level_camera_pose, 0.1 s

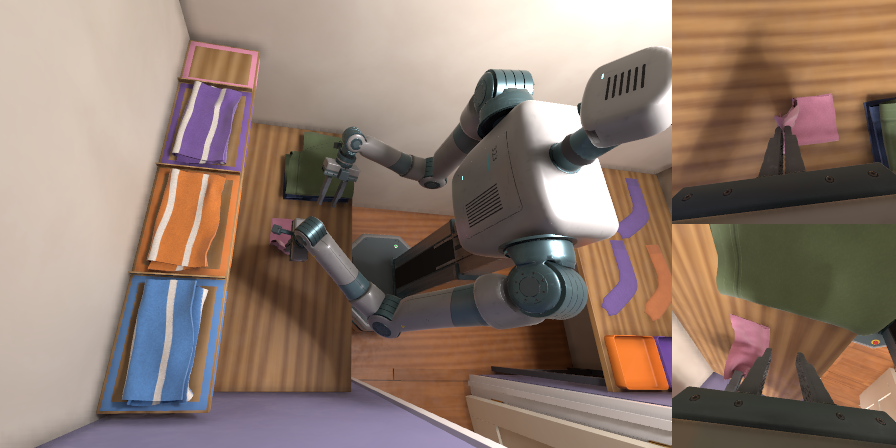R 159 1096 497, -23 80 -56, 96 27 -1, 44. L 26 1099 311, -20 98 9, 1 -9 100, 4. Base. Camera 1202, 16 92 35, 98 -17 0
R540774374477580444596527499044 L506775328480598509501491600004 B500500500

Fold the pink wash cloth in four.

L506774332479597509501491600006
